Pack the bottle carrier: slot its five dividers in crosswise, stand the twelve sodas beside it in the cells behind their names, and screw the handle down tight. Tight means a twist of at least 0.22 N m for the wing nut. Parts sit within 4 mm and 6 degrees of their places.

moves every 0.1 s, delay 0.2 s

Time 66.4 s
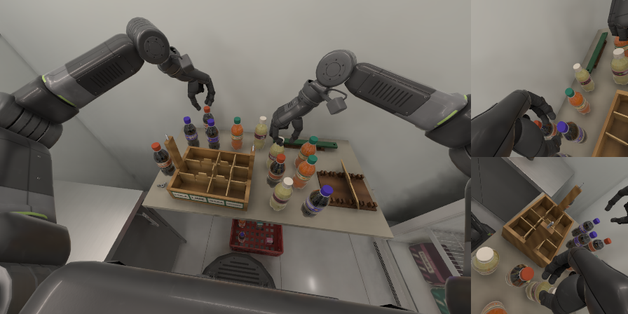C549 R544586343524597500404524512017t515531624i524562625m506562625r490540566l478539559e611543291 L473575375500600500432500426028t515474623i523432625m506431625r490459565l479461559e397547311 E507550

R559510487507497491500 L502521511501506500500
R557517486506497491500e526506463 L501509504
R553524485506497491500e523507463
R549530486507497492500
R545536486507497492500
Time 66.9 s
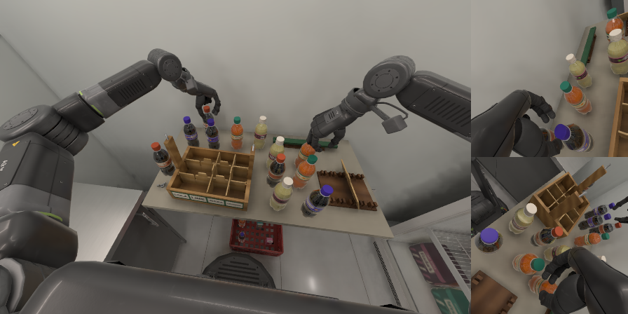C549 R573589338538592512408537511017t515531624i524562625m506562625r490540566l478539559e625545273 L475589384500600501423500436034t515478624i523429625m507429625r490460566l479461560e401554314 E507550

R539538488506497492500
R531537489505497493500
R523532491505498494500
R513521493504499496500
R505509496502499498500
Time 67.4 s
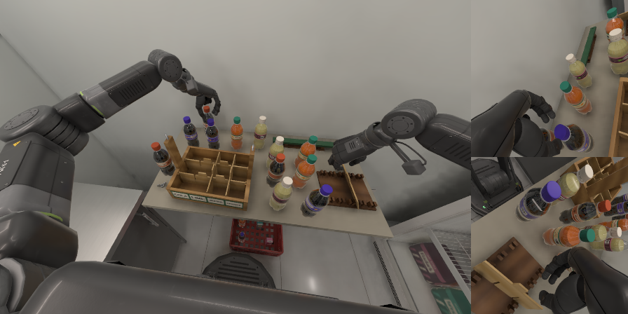C549 R595607333549584524413548511017t515531624i524562625m506562625r490540566l479539559e633551257 L475589384500600501423501436034t515478624i523429625m507429625r490460566l479461560e401554314 E507550

hold
hold
hold
hold
L499498498
R498498500 L499497498
